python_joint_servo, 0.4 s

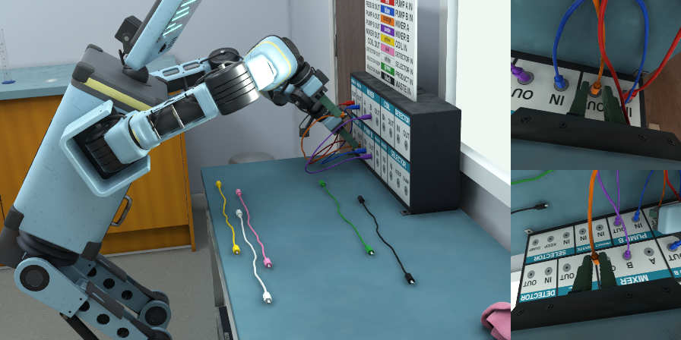R joints 149 26 -100 93 -103 75 -111, 645 -105 1067, 64 0 -76, -1 100 -1, 13. L joints 134 14 -110 71 -110 58 -113, 738 84 921, 64 0 -77, 1 100 1, 24. Torso joints 342. Base. Camera 221 -1929 1540, 11 94 -32, 99 -13 -6
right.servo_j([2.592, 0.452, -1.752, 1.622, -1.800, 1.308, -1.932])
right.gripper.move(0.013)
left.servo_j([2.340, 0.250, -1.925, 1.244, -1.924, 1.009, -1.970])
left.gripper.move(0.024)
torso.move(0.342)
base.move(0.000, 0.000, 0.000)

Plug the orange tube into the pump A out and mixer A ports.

right.servo_j([2.594, 0.453, -1.751, 1.623, -1.800, 1.308, -1.932])
right.gripper.move(0.000)
left.servo_j([2.368, 0.259, -1.934, 1.275, -1.906, 1.020, -1.959])
